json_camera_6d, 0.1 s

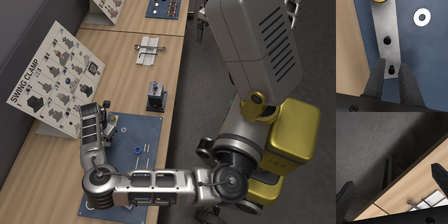R 167 -332 954, 2 50 86, -65 66 -37, 110. L -249 106 940, 2 50 87, 88 39 -25, 21. Base. Camera 898, -2 -50 -87
{"right": {"position": [0.167, -0.332, 0.954], "rotation": [0.758, 0.554, -0.344, -0.651, 0.664, -0.367], "gripper": 0.110}, "left": {"position": [-0.249, 0.106, 0.940], "rotation": [0.466, -0.772, 0.432, 0.884, 0.395, -0.249], "gripper": 0.021}, "base": [0.000, 0.000, 0.000]}

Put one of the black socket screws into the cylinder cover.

{"right": {"position": [0.167, -0.332, 0.954], "rotation": [0.758, 0.554, -0.344, -0.651, 0.664, -0.367], "gripper": 0.110}, "left": {"position": [-0.249, 0.106, 0.940], "rotation": [0.466, -0.772, 0.431, 0.884, 0.395, -0.248], "gripper": 0.000}, "base": [0.000, 0.000, 0.000]}
